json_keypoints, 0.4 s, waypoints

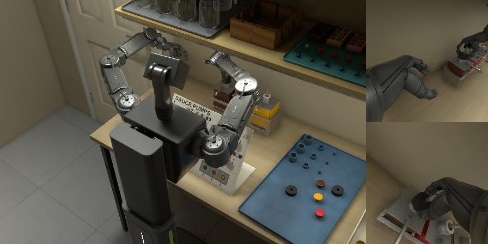R 626 106 201, 1 0 -100, 100 3 1, 39, tips 11 13 104, 20 65 105, 5 63 105, -8 34 50, -18 33 45. L 580 358 243, -16 -62 -77, -97 26 0, 49, tips 13 -8 104, 20 -70 106, 5 -70 106, -8 -34 55, -18 -33 50. Base. Camera -767 -805 1391, 56 50 -66, 62 -78 -6
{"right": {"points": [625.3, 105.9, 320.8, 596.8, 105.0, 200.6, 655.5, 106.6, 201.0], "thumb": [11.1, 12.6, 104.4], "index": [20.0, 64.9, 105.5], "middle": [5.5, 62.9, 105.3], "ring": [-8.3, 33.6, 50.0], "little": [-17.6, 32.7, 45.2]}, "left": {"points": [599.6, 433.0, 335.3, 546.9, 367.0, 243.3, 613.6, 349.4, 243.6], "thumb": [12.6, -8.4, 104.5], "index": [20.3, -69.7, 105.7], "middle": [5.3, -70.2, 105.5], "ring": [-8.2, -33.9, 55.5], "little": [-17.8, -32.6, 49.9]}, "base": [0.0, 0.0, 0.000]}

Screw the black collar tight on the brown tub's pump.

{"right": {"points": [625.9, 107.1, 321.0, 597.6, 106.4, 200.9, 655.4, 107.7, 201.2], "thumb": [11.5, 12.0, 104.5], "index": [20.0, 65.4, 106.0], "ring": [-8.2, 33.6, 50.1], "little": [-17.6, 32.7, 45.4]}, "left": {"points": [599.6, 433.4, 335.0, 547.0, 367.5, 243.0, 613.5, 349.9, 243.2], "thumb": [12.9, -7.7, 104.5], "index": [20.3, -69.5, 105.7], "middle": [5.2, -70.3, 105.5], "little": [-17.5, -32.5, 49.8]}, "base": [0.0, 0.1, 0.000]}
